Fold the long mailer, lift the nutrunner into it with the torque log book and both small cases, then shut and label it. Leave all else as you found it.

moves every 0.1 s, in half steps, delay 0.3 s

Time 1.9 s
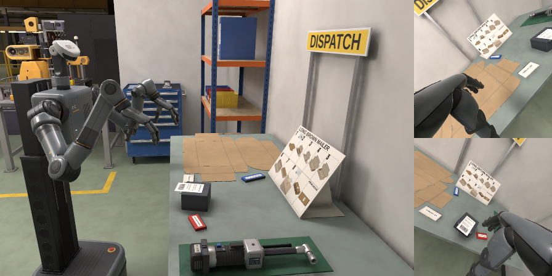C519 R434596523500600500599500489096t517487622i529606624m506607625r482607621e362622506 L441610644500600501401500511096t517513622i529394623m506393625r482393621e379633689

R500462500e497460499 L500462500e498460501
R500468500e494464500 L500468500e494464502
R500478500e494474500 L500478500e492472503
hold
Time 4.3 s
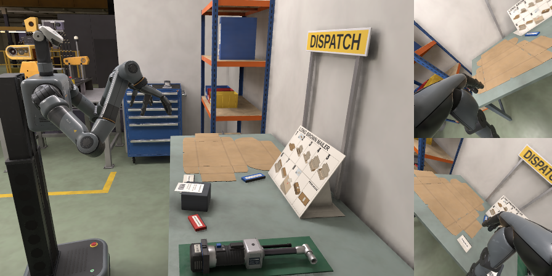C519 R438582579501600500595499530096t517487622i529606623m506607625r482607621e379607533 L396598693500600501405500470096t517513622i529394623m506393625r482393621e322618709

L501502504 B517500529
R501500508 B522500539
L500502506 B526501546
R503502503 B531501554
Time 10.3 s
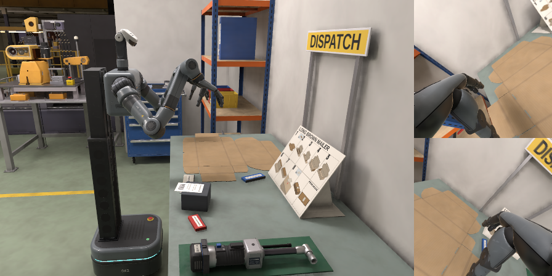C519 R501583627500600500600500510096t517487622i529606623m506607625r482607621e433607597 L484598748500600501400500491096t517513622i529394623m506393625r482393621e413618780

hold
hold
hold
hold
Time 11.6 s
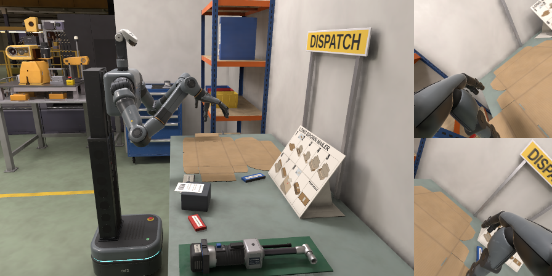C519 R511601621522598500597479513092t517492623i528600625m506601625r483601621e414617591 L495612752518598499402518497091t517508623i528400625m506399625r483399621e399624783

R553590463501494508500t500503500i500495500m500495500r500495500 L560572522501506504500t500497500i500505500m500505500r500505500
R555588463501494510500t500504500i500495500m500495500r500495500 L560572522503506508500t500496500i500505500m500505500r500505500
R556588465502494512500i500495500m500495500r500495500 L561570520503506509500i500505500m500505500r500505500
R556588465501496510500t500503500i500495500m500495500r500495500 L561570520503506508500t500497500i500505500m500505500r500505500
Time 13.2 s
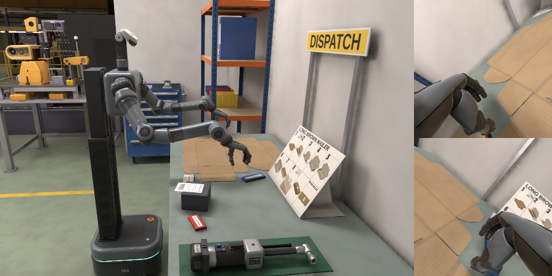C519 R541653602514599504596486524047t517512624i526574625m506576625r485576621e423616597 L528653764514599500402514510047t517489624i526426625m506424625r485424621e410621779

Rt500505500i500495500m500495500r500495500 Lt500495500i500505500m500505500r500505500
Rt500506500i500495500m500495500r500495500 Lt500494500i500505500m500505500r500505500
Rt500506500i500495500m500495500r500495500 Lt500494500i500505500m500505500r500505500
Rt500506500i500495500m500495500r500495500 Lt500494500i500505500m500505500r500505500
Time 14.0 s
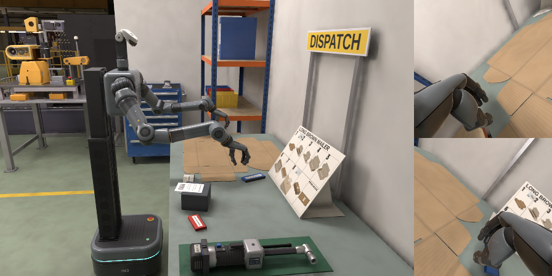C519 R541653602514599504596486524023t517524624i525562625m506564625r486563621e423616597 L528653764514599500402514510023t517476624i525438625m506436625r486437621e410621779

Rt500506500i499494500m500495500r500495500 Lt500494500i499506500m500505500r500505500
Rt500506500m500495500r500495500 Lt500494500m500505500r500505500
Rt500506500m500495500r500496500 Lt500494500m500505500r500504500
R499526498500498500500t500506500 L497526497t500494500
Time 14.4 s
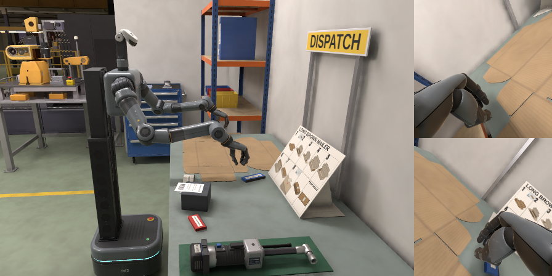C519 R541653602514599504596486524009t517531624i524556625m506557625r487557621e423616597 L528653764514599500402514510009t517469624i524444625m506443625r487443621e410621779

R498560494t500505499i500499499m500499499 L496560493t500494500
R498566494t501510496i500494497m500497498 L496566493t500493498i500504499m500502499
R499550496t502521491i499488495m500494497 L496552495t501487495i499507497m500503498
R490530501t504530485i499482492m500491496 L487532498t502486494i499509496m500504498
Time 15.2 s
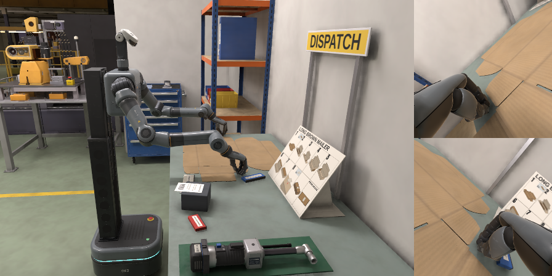C519 R540667601513599504596486525000t516543622i524551625m506549624r487552621e422618599 L526667762514599500402514511000t516458623i524449625m506450624r487448621e407624776

R478504543500498500500 L472504543
R482504559 L475504557t505475487m500508495
R483504569501498502500 L477506564499498503500
R486504572 L480506566
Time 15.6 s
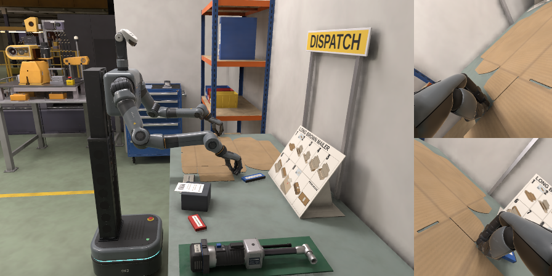C519 R533667604514599504596485524000t515545622i524551624m506550624r487552621e415621598 L519667764515599500402515510000t516455622i524448625m506450624r487448621e400626778

R488504571500498500500 L482510567501498502500t505474486
R481504563 L480510559500498500500
R471504552501498502500 L472504549500498500500
R454504532 L455500530
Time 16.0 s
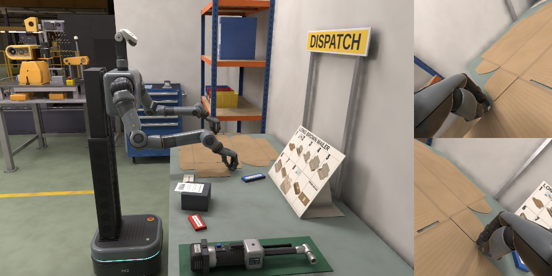C519 R530667617514599504596485526000t515545622i524550624m506550624r487552621e412625602 L514667777514599499401514509000t516455622i524449625m506450624r487448621e395624785

R436504511 L437498508
R425504496 L427498495
R420504489 L423500490
R422504488 L425502489
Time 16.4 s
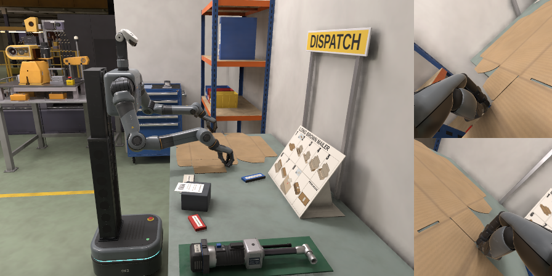C519 R524667628514599504595485527000t515545622i524551624m506550624r487552621e407629605 L507669787514599500401514508000t515455622i524449625m506450624r487448621e388623789

R422504488 L429500490
R423504490 L428502492
R423506492 L424502494
R425506489e426490499 L424502494
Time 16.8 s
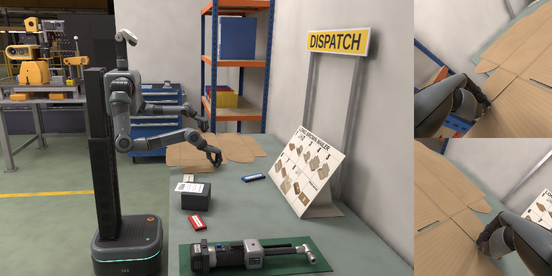C519 R507667627514599504595485527000t515545622i524551625m506550624r487552621e391631602 L491669786514599500401514508000t515455622i524449625m506450624r487448621e371624790

R425504489e426488499 L428500492
R440500490e440486497 L443498494
R463494491e463488496 L462494494
R498476482507500502500 L486478496500500500500
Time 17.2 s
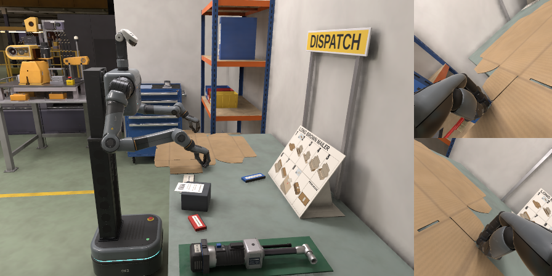C519 R491667625514599504595485527000t515546621i524551625m506550624r487552621e374629601 L474669784514599500401514508000t515455622i524449625m506450624r487448621e355621789

R528454465516502503500 L507460496499500498500
R537454439532506506500 L509458484498504494500
R529468417546510510500 L501464472499508490500
R527474415553514514500e534486470 L484476459497510486500
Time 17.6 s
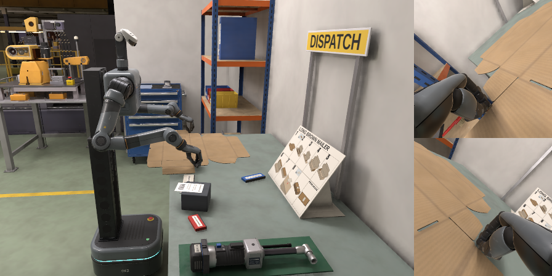C519 R483665622514599506595485526000t515545622i524551625m506550624r487552621e366626599 L465666783514599500401514508000t515455622i524449625m506450624r487448621e346618788

R531474429554518518500 L472486448496512480500
R542470448554520522500 L468494443495514478500
R552470466551520527500 L468496443495516478500
R559472482549520532500 L468496443495516478500
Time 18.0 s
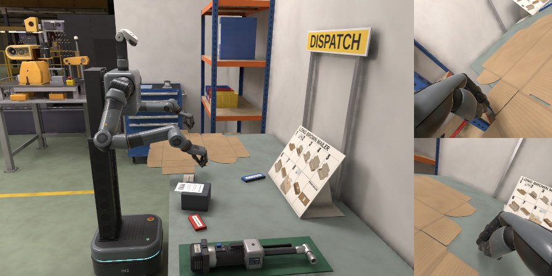C519 R490657607508593535598486515000t515545622i524551625m506550624r487552621e374622590 L465659777521598498403522512000t515455622i524449625m506450624r487448621e343617788

R565474498546522535500 L468496441495516478500
R569472511542526537500 L468498441496516480500
R571472523540528537500 L468500441495516485500
R575474536536530539500 L472504440494518487500
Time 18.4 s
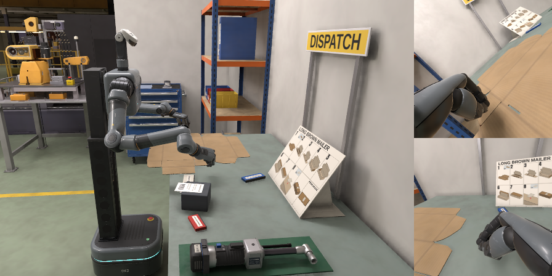C519 R500650600499572569600504497000t515545622i524551625m506550624r487552621e390621588 L459657764537593491410538522000t515455622i524449625m506450624r487448621e332614783

R580476545533532542500 L474508441495520491500
R582478551528534541500 L477510442496522493500
R580482556527536542500 L478510440496522495500
R578486558526540540500 L478512440497522497500
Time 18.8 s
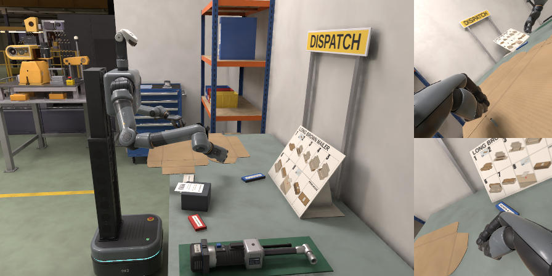C519 R516643606498546589592536483000t515545622i524551625m506550624r487552621e407619590 L452656750547587483419550531000t515455622i524449625m506450624r487448621e326608782

R578490556523542539500 L475510439497522497500
R573494556521544539500 L476510441497522497500
R570496553521546537500 L479510442496522495500
R567502549518548534500 L479512442496522495500
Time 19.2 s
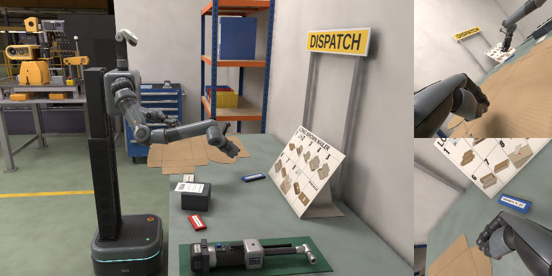C519 R535638618511527596569567473000t515545622i524551625m506550624r487552621e422616596 L447658737547584473428554543000t515455622i524449625m506450624r487448621e328605788

R563506544518548534500 L479512442497522497500
R544504530512536523500 L484508459497516497500
R518502511
L499498496500502500500
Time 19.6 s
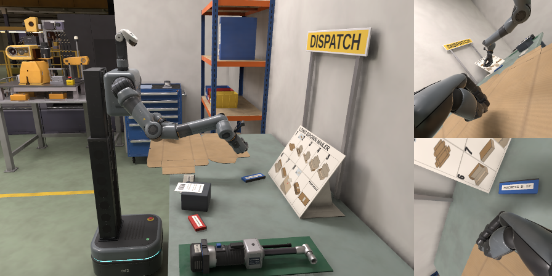C519 R551637629537518591536588468000t515545622i524551625m506550624r487552621e434613606 L442661723545582464437558553000t515455622i524449625m506450624r487448621e334604794

R497498499500500500500
L500500500
R500500500
hold
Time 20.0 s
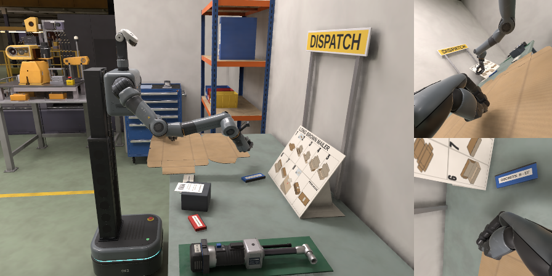C519 R558637633549518585521592468000t515545622i524551625m506550624r487552621e438612610 L440662718543581460442559556000t515455622i524449625m506450624r487448621e338605797

hold
R499498498 L498498501
hold
L500498500
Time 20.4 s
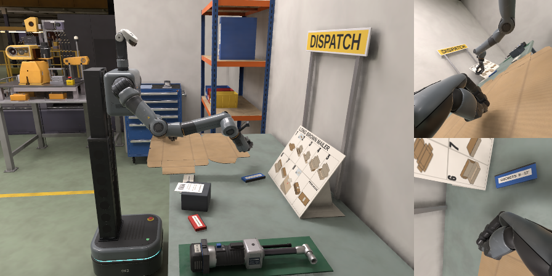C519 R558637633549518585521592468000t515545622i524551625m506550624r487552621e438612610 L440662718543581460442559556000t515455622i524449625m506450624r487448621e338605797

hold
hold
B498500500
B489500500
B474500500
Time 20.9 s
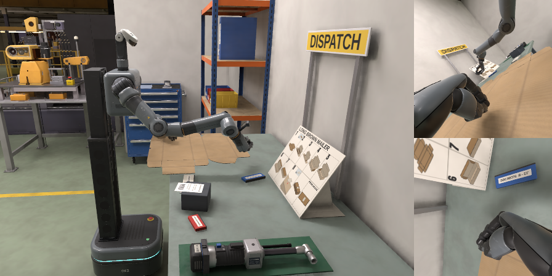C519 R558637633549518585521592468000t515545622i524551625m506550624r487552621e438612610 L440662718543581460442559557000t515455622i524449625m506450624r487448621e338604797

B459500501
B450500501
B449500501
B453500501
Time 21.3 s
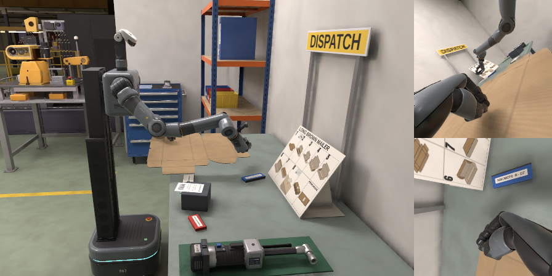C519 R554639632549519585521592468000t515545622i524551625m506550624r487552621e432612610 L436662717542581460442558557000t515455622i524449625m506450624r487448621e333604796

B462500501
B475500500
hold
hold
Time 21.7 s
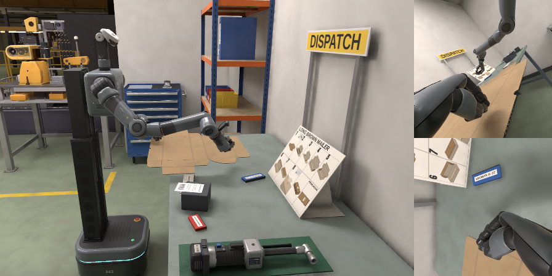C519 R530636630549518585522592468000t515545622i524551625m506550624r487552621e411612608 L412661715543581460442559557000t515455622i524449625m506450624r487448621e311604794

hold
hold
hold
hold
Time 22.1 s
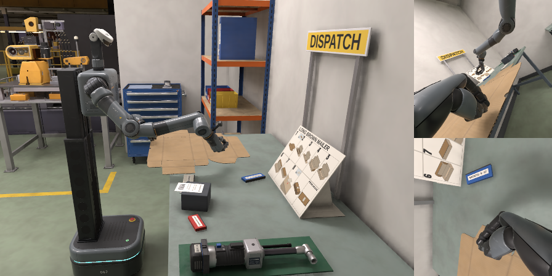C519 R524637630549518585522592468000t515545622i524551625m506550624r487552621e404612607 L406661715543581460442559556000t515455622i524449625m506450624r487448621e304604793

hold
hold
R503504501 L500514500
R499504503t504515494i499492497m500501500r499507502 L496526499
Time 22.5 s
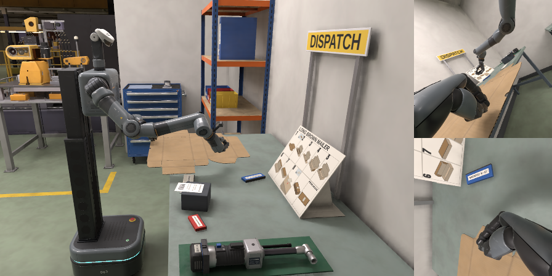C519 R524637629549518585521592468000t515545622i524551625m506550624r487552621e404612607 L406661715543581460442559557000t515455622i524449625m506450624r487448621e305604794

R497504503t501482505i502521504m500527505r497529505 L495528497500498500500
R497506505t501451503i504544502m500545503r496543503 L497526499
R499506504t499451502i504547499m500546500r496541498 L497524499
R499508504t501458496i503532496r498525496 L498522501
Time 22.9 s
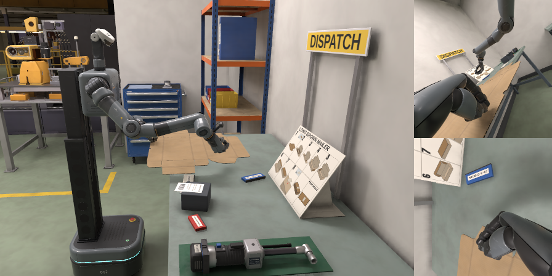C519 R525638630549518585521592468000t515545622i524551625m506551624r487553622e404612607 L406664714543581460442559557000t515455622i524449625m506450624r487448621e305605793

R499508504i502516495m500516496r499513497 L498522501
R499506503500498500500m500508498r499507498 L500522500
R499504503 L502522499t505478489i499518492m500508496
R499506503 L503522501t505476488
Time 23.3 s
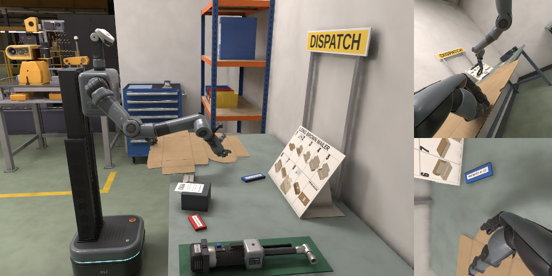C519 R524639630549518585521592468084t516497625i528597626m506599627r483600623e404613608 L406670714544581460442559556000t515454621i524448625m506449624r487448621e306607792

R496508508503498501500 L503522501t506475487i498519491m500509496
R494508515505496503500 L504520501
R492508526509494503500 L503514501t505476487i499518491
R487510542515490506500 L501508502t505477489i499517492m500508496
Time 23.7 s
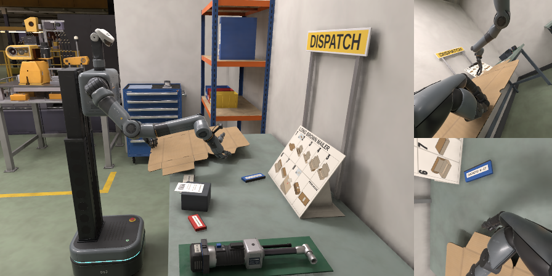C519 R524640631548518586522592468096t517487622i529602625m506607625r482606621e404613608 L406674714544581460442559556000t515454622i524448625m506449624r487448621e307609792

R483512556520486508500 L500506500
R480510568522484510500 L500504500t505477488
R479512570524482509500 Lt505477489
R480512566523482507500 Li499516493m500507496
